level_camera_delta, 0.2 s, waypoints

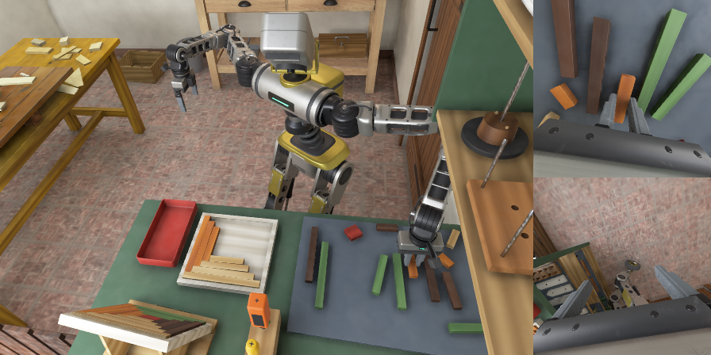R -393 874 1299, 0 100 0, 27 0 96, 110. L 347 1005 584, 0 100 0, -99 0 11, 21. Base. Camera 1049, -6 72 69, 100 8 0

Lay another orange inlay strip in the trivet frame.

R500500500 L489484503500500500491
